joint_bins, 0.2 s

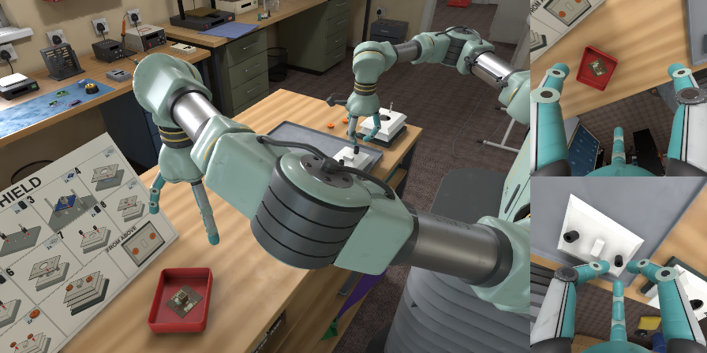R joints 99 49 -94 106 -119 110 -61, 480 -255 77, 0 0 -100, -13 -99 0, 29, tips 0 -24 146, 19 11 146, -20 11 146. L joints 121 37 -115 65 -105 118 -106, 579 328 221, 0 0 -100, 0 -100 0, 142, tips 0 82 147, 71 -41 147, -71 -41 147. Torso joints 306. Base. Camera 208 636 655, 45 -64 -62, -84 -54 -5

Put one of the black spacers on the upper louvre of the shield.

121 129 127 129 125 122 132 57 128 128 128 128 128 128 128 128 128 128 128 128 128 128 128 128 255 128 128 128 128 128 128 128 128 128 128 128 128 128
